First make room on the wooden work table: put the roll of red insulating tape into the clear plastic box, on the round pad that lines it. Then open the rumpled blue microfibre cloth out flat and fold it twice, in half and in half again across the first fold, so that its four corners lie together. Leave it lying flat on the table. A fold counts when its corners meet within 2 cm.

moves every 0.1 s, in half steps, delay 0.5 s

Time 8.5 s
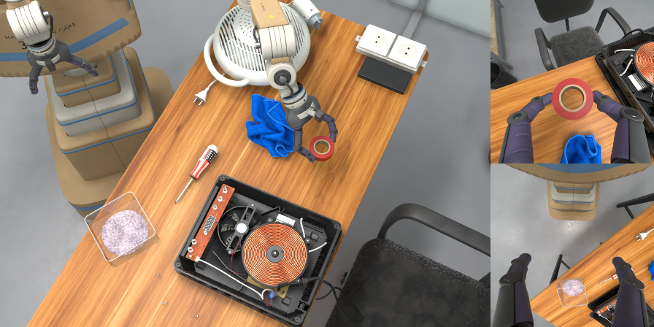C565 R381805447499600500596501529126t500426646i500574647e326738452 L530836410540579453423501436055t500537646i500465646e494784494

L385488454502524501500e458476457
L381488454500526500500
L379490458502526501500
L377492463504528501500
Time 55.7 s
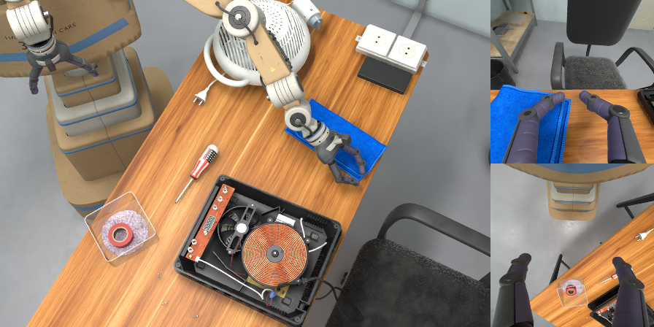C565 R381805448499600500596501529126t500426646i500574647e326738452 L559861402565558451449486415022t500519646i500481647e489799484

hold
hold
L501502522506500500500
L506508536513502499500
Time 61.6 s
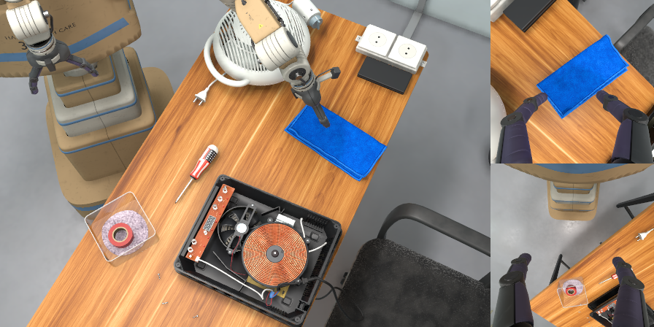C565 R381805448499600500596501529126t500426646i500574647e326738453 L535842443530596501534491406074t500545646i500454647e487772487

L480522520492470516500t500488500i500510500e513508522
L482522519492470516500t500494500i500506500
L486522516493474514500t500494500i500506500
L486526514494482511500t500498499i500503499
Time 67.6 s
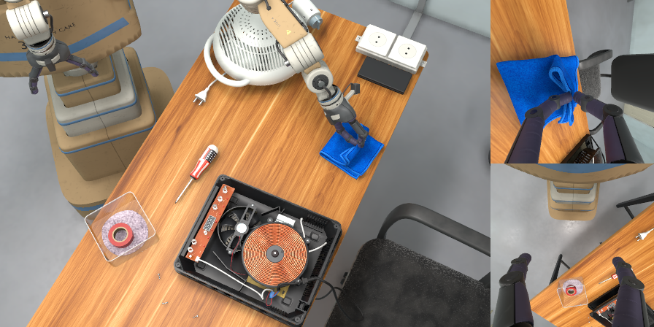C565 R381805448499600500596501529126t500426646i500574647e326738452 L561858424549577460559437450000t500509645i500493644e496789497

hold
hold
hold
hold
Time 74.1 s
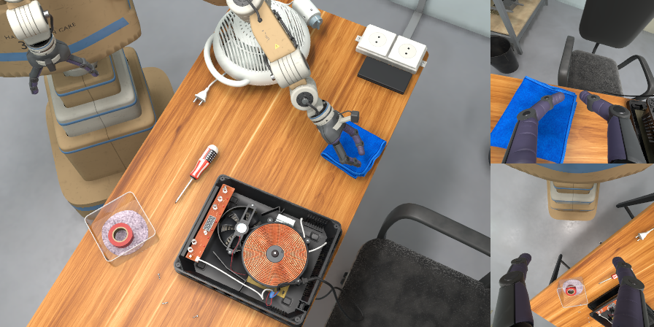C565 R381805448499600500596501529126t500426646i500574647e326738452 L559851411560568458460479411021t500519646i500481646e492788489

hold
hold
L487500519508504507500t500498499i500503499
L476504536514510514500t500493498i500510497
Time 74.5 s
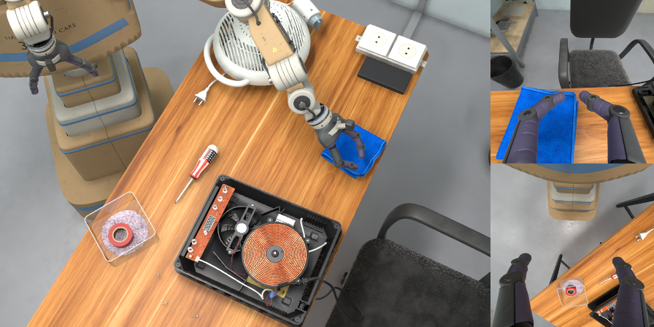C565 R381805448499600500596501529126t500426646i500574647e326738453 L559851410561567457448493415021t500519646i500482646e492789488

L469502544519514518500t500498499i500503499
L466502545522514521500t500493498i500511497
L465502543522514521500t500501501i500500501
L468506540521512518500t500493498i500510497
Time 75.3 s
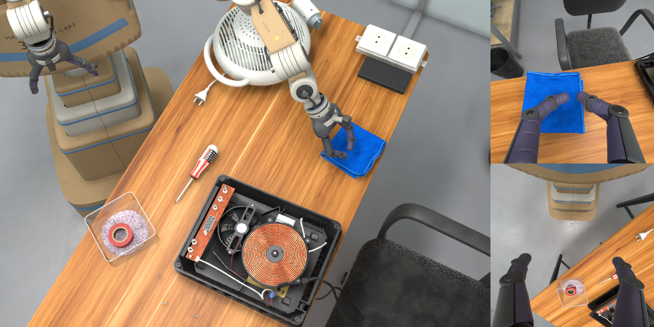C565 R381805448499600500596501529126t500426646i500574647e326738452 L551854420545581463439498421006t500513644i500491644e494784493

L493522508i500491503
L495520507
hold
L497500503
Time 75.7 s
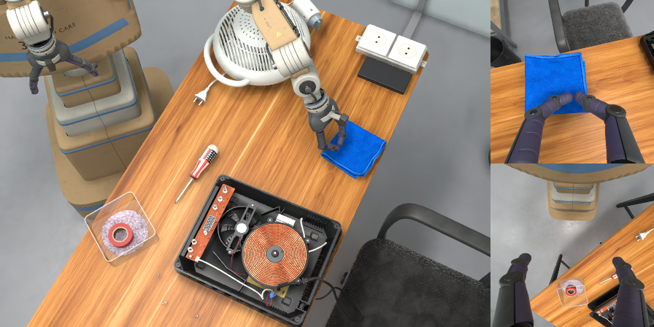C565 R381805448499600500596501529126t500426646i500574647e326738453 L548858424539586468436500423000t500510644i500495643e494784494

hold
hold
L494496504
L491496507
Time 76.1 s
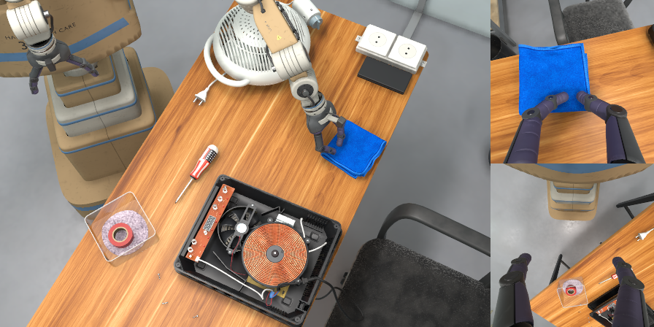C565 R381805448499600500596501529126t500426646i500574647e326738452 L547862425539586468436500423012t500515646i500486646e495786495

L488496510
L490496511
L493496508
hold
hold
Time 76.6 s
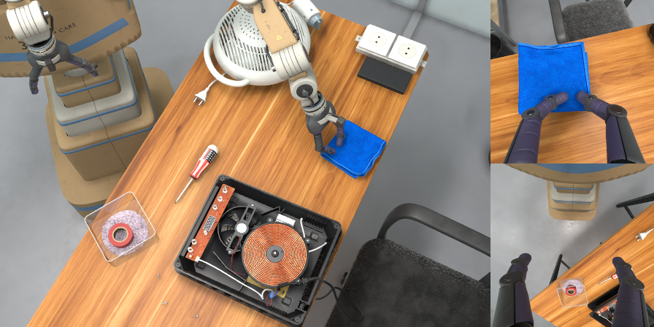C565 R381805448499600500596501529126t500426646i500574647e326738452 L547862425539586468436500423012t500515646i500486646e495786496

hold
L497500503
L494502504
L492502505
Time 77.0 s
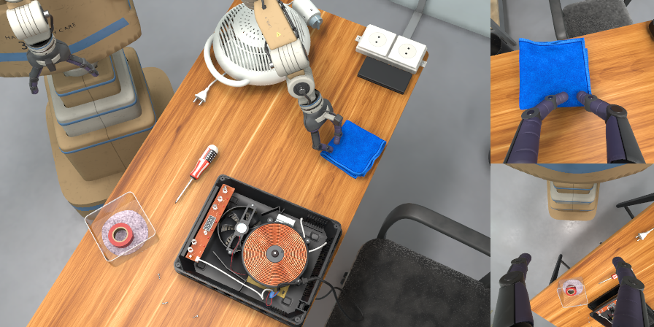C565 R381805448499600500596501529126t500426646i500574647e326738452 L545862427539586468436500423012t500515646i500486646e496786498

L492498505
L491496507
L489496507
L492498505
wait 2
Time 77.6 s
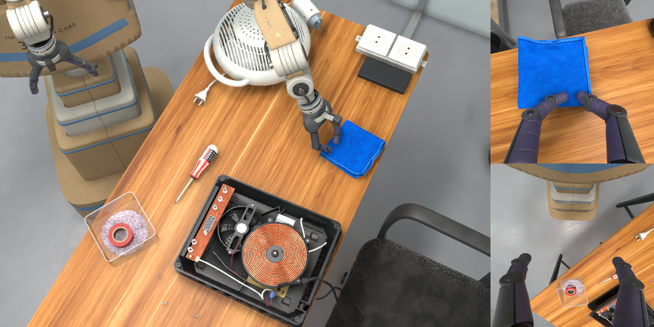C565 R381805448499600500596501529126t500426646i500574647e326738452 L545864427539586468436500423012t500515646i500486646e497786498

hold
L494494504
L492492505
L494478504
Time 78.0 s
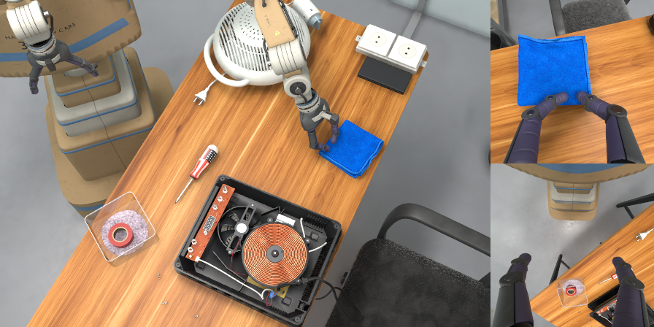C565 R381805448499600500596501529126t500426646i500574647e326738452 L544864428539586468436500423012t500515646i500486646e497786500

L499462502
L506458496498500499500
L512462485493498495500t500502500i500498500
L524474468489492490500
L534486455482490485500t500503500i500497500
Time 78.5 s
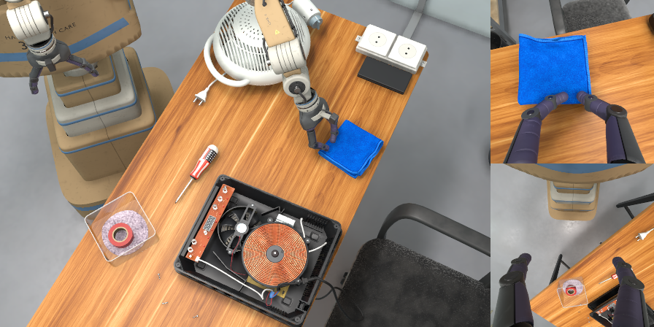C565 R381805448499600500596501529126t500426646i500574647e326738452 L543863428539586468436500423012t500515646i500486646e497785501

L541494447479488482500
L543496447479488482500t500502500i500497500
L535494456482490485500i500498500
L526494465485494488500
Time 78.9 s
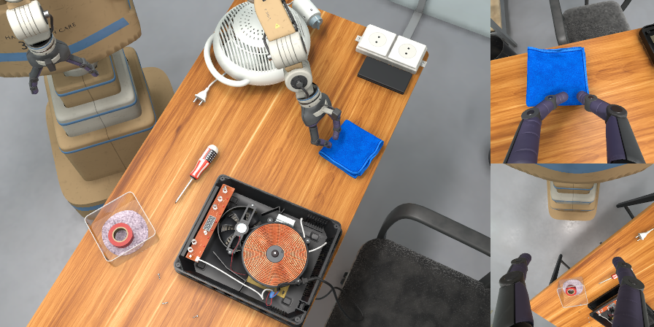C565 R381805448499600500596501529126t500426646i500574647e326738452 L545855426541584465437499423014t500516646i500485646e496784499

L513494481490496492500
L502496494
L497496501499500497500
hold
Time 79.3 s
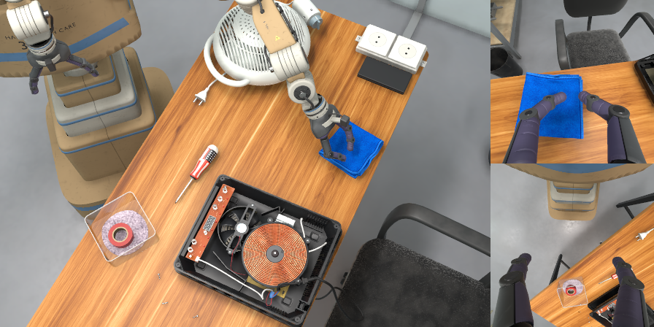C565 R381805448499600500596501529126t500426646i500574647e326738452 L555855415553574459443495418020t500519646i500482646e493788491

L499496504t500507500i500493500
L507496511501500498500t500510500i500490500
L516496521502502494500t500506500i500494500
L521496529503502492500t500513500i500486500
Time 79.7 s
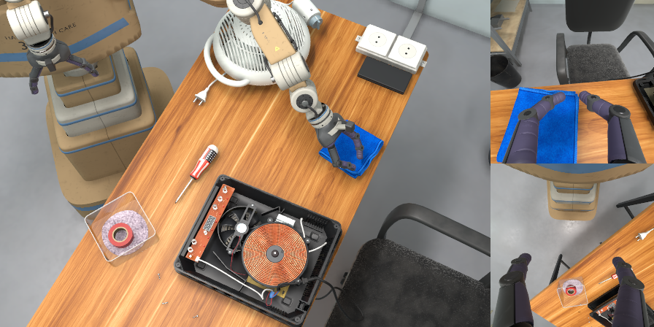C565 R381805448499600500596501529126t500426646i500574647e326738453 L558854411557569456445493417021t500519646i500481646e493790489

L521498531505502493500t500506500i500494500
L521500529505502493500t500516500i500484500
L518502521502504494500t500519500i500481500
L512512513501502496500
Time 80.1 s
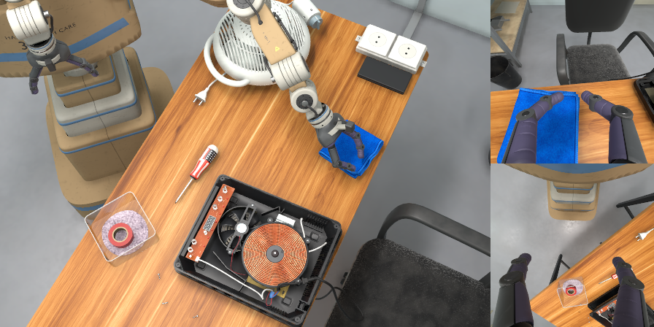C565 R381805448499600500596501529126t500426646i500574647e326738452 L559854412558569456445494417035t500526646i500475646e493790491

L505522504t500509500
L501522496499500497500
L501520496497500497500i500498500
L501516496496500494500
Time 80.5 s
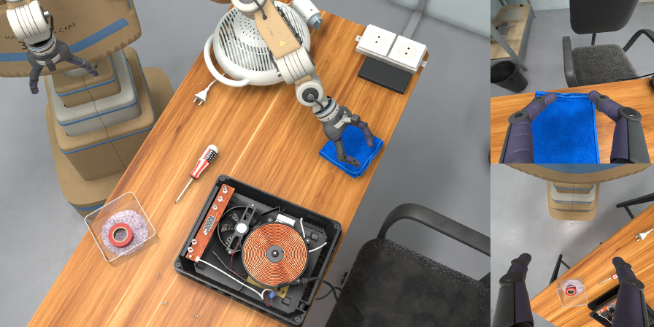C565 R381805448499600500596501529126t500426646i500574647e326738452 L564855417560567457443499418059t500539646i500463647e495791494

L500512496496500494500
L497510497496500494500
L496510499496500494500
hold
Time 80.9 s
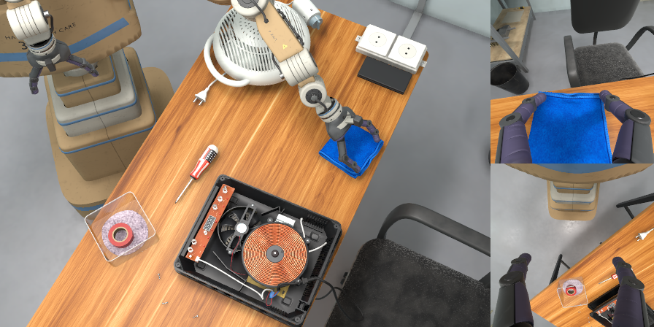C565 R381805448499600500596501529126t500426646i500574647e326738452 L566860417561566457442500418086t500552646i500449647e495794493

hold
hold
L495470502
L492444505t500501500i500499500
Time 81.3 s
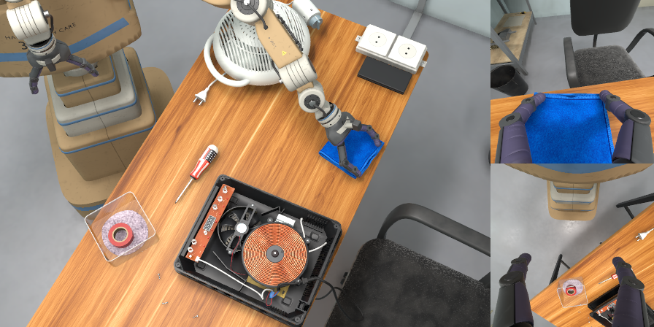C565 R381805448499600500596501529126t500426646i500574647e326738452 L567863416564563455442500418086t500552646i500449647e494797492

L491426512
L489422517503500503500t500506500i500494500
L481416523510502512500t500509500i500491500
L472410524516504521500t500505500i500495500
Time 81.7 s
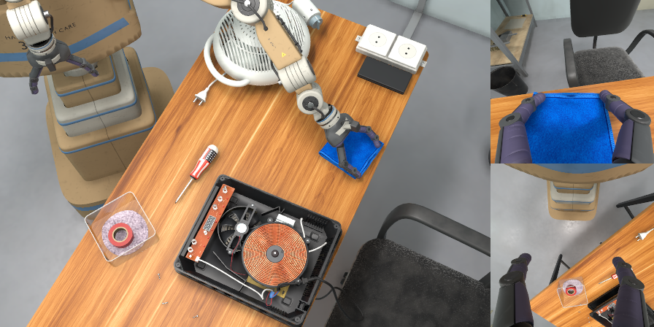C565 R381805448499600500596501529126t500426646i500574647e326738452 L567864416564562455442500418086t500552646i500449647e495796493

L466404528520506527500t500510500i500487499
L466404528520506527500t500503500i500496500
L470418525517504523500t500514500i500486500
L475436521513502517500t500509500
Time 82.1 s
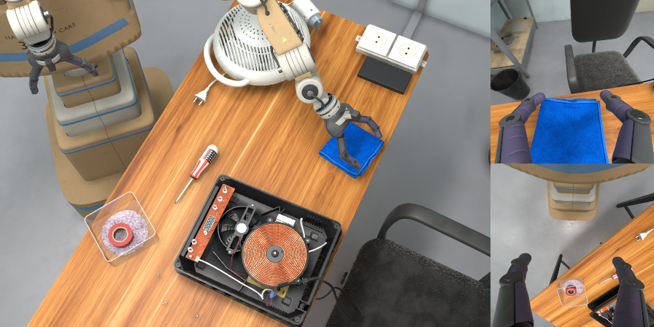C565 R381805448499600500596501529126t500426646i500574647e326738452 L565849418563563455442500419093t500555646i500446647e497786499

L483466511t500508500
L490486505503500503500
Lt500501500
hold
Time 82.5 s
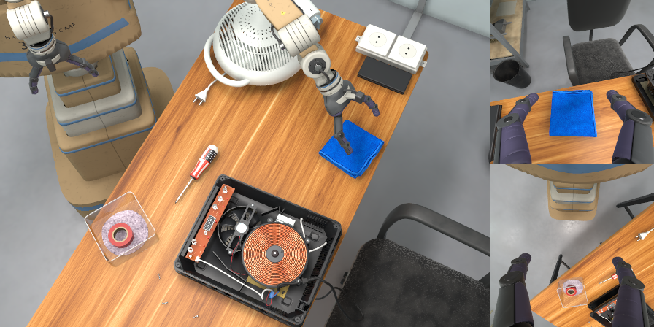C565 R381805448499600500596501529126t500426646i500574647e326738452 L559830424549578462438500421112t500564646i500435647e491774493

L495500502t500495500i500505500
L494516493497498497500
L492534480492496493500t500490500i500510500
L494548470488494491500t500490499i500510499
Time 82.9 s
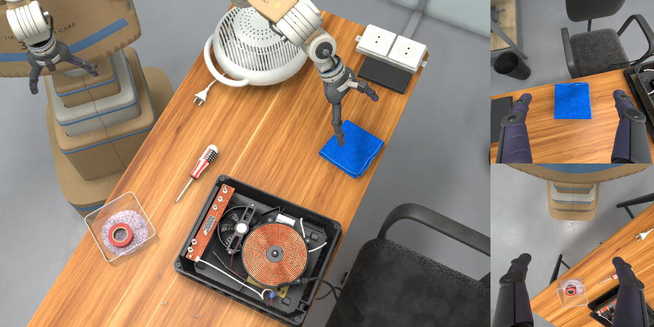C565 R381805448499600500596501529126t500426646i500574647e326738453 L557825425544583465438500422126t500574646i500426647e488772488

L495552462488494491500t500491499i500510499
L494556457486496491500t500493499i500510499
L492554457487496489500t500494500i500512500
L494554459487494489500t500494500i500513500
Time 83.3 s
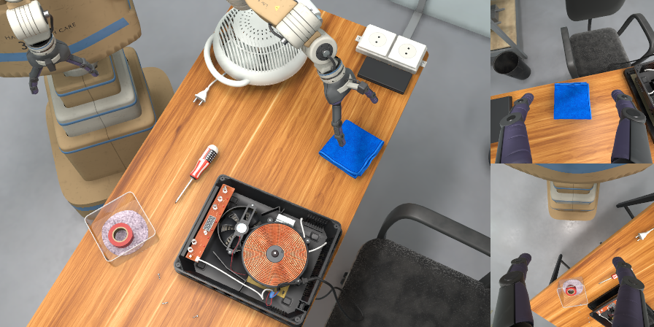C565 R381805448499600500596501529126t500426646i500574647e326738452 L557827424545582464438500421122t500570647i500431647e490774491

L493554461486494491500t500494500i500513500
L494550464486496491500t500493500i500512500
L497544469489498490500t500492500i500512500
L497540473491498490500t500492500i500512500
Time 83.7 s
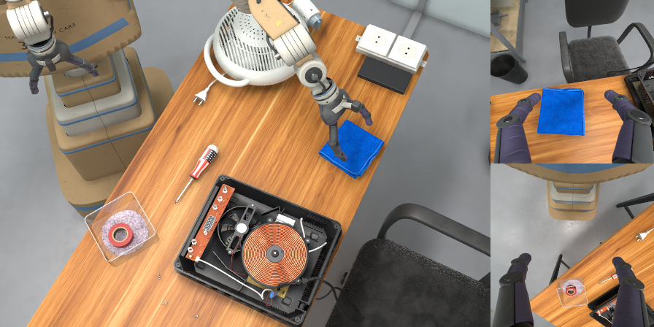C565 R381805447499600500596501529126t500426646i500574647e326738452 L557839415552576460442497419098t500558646i500444646e492782490

L497534480491498490500t500492500i500512500
L497530486493500491500t500492500i500512500
L498526489495500492500t500489500i500512500
L498520493496500492500t500488500i500510500
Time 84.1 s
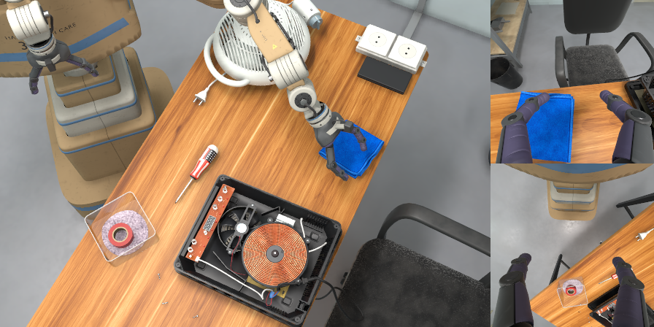C565 R381805448499600500596501529126t500426646i500574647e326738453 L556851407558568456445494417075t500550646i500459646e490791485

L496516494496500494500t500488500i500505500
L496514499496500494500t500488500i500504500
L497514501496500494500i500501500
L497514503498500495500t500496499i500510498
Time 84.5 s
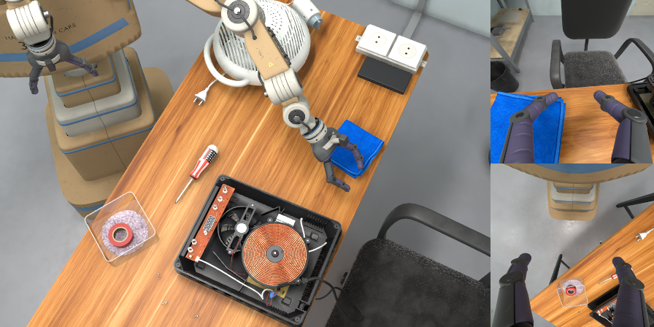C565 R381805448499600500596501529126t500426646i500574647e326738453 L557859402563562453445493417050t500540646i500473647e488797482

L496510500497500497500t500496500i500501500
Lt500494498i500508497
L497498503499500497500t500486496i500516493
Lt500499501i500496501
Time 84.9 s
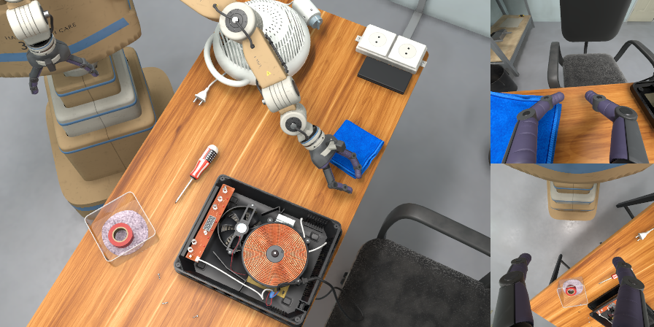C565 R381805448499600500596501529126t500426646i500574647e326738453 L557863400566558452445493417028t500525646i500480647e487801482

Lt500503502i500492503
hold
hold
hold
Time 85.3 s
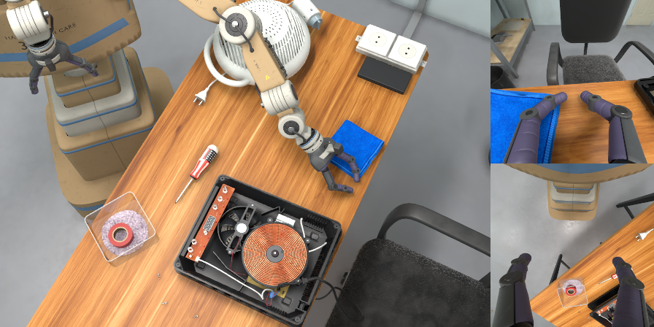C565 R381805448499600500596501529126t500426646i500574647e326738453 L557866400567556451445493417015t500518645i500486645e487803482

hold
L495470502
L494446504t500501500i500498500
L493430512
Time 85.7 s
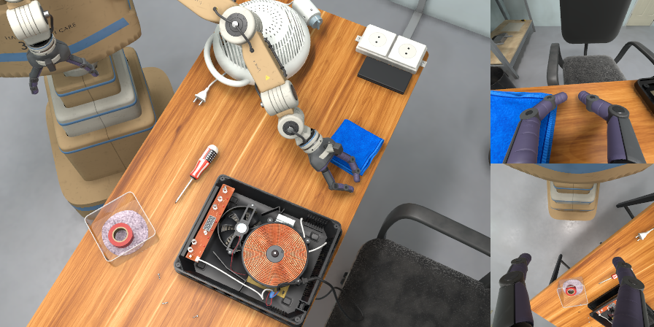C565 R381805448499600500596501529126t500426646i500574647e326738453 L557866400567555451445493417019t500518646i500483646e487803482

L493422519503500503500t500506500i500494500
L496424528507502509500t500513500i500488500
L497432537514504514500t500505500i500495500
L496438545518506515500t500513500i500486500
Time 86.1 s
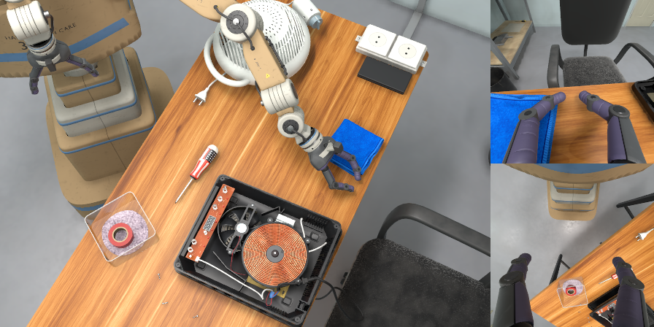C565 R381805448499600500596501529126t500426646i500574647e326738453 L557861400567555451445493417021t500519646i500482647e489799483

L497438550517506517500t500505500i500494500
L498440552517506517500t500516500i500484500
L500442553517506517500t500504500i500495500
L500440553517506517500t500514500i500486500
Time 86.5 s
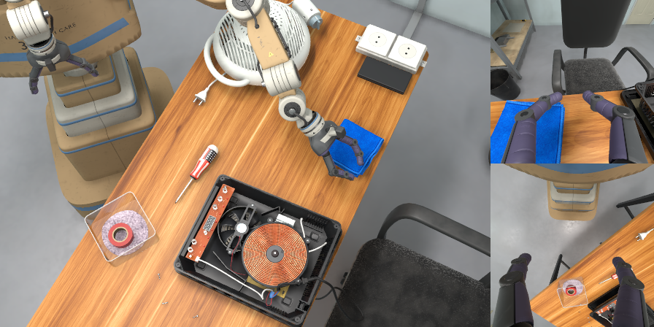C565 R381805448499600500596501529126t500426646i500574647e326738453 L556846406563561453444494418039t500529646i500473647e493788490

L498440551517504517500t500504500i500495500
L499448544516504514500t500515500i500484500
L496462533511502510500t500524500i500476500
L495476519t500527500i500474500
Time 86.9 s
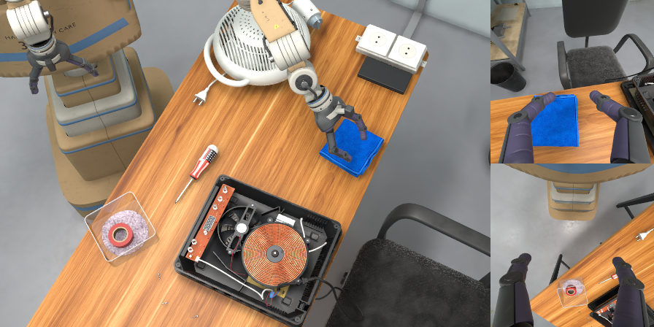C565 R381805448499600500596501529126t500426646i500574647e326738453 L556835416554573458440498420063t500540646i500461647e494779494

L495490509502500501500t500518499i500481499
hold
Lt500502499
Lt500501500i500499500
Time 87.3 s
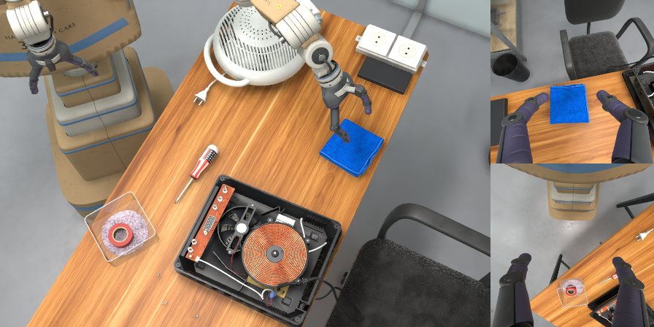C565 R381805448499600500596501529126t500426646i500574647e326738452 L557825425544582464438499422094t500556647i500445648e489773490

hold
L494498504
L493500506
hold
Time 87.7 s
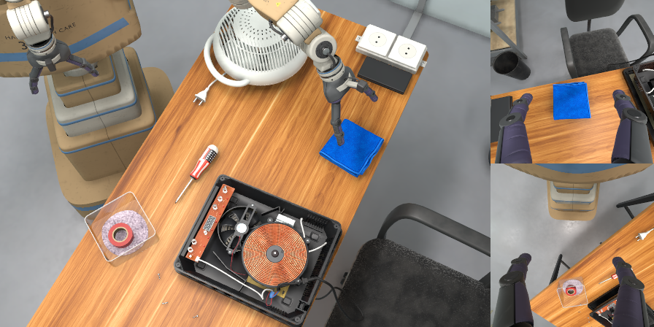C565 R381805448499600500596501529126t500426646i500574647e326738453 L557824425544583465438500422126t500574646i500426647e488772489

hold
hold
hold
hold
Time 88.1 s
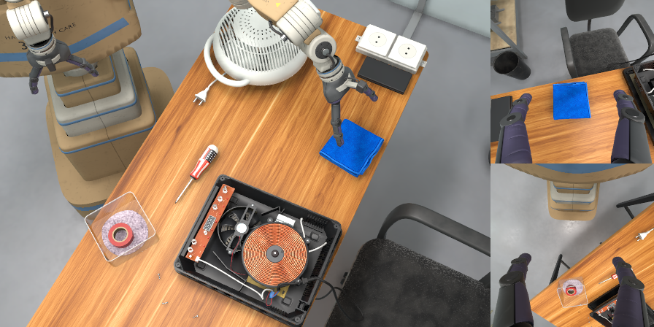C565 R381805448499600500596501529126t500426646i500574647e326738452 L556825426544583465438500422126t500575646i500426647e488772490

hold
hold
hold
hold
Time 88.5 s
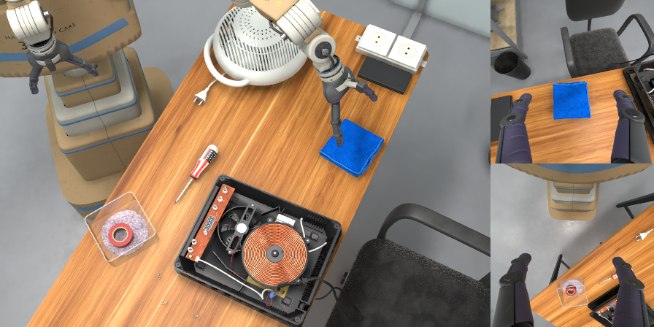C565 R381805448499600500596501529126t500426646i500574647e326738452 L556825426544583465438500422126t500575646i500426647e489772490

hold
hold
hold
hold
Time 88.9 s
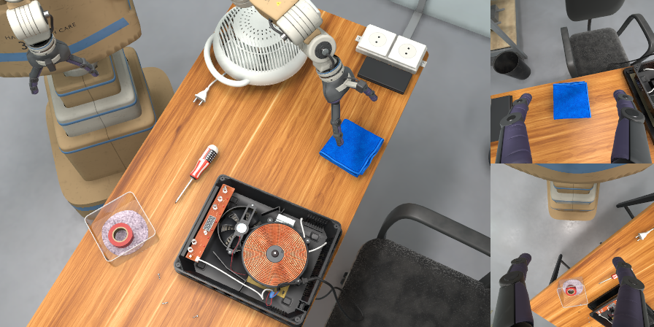C565 R381805448499600500596501529126t500426646i500574647e326738452 L556825426544583465438500422126t500575646i500426647e489772490

done
